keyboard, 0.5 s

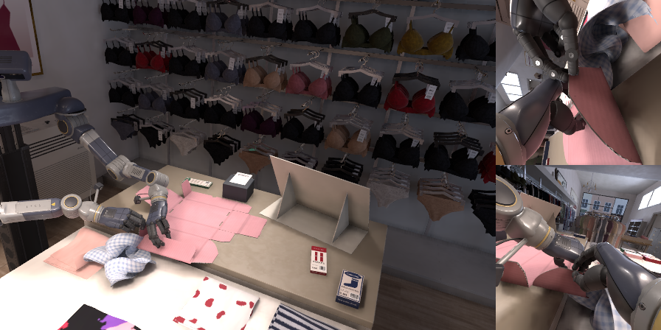R -339 753 1062, 63 72 29, 77 -51 -39, 0, tips 17 44 121, 23 59 125, 6 58 123, -10 43 56, -22 42 51. L -252 800 1049, 47 83 -30, 24 21 95, 42, tips 10 -21 124, 23 -81 125, 6 -75 125, -10 -41 65, -21 -39 59. Base. Camera 820, 3 41 91, 100 -7 0

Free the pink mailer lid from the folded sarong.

R> a32 f14 w11 k8 e4 l2 z4 thumb 0 -6 0 index 0 5 0 middle 0 5 0 L> r1
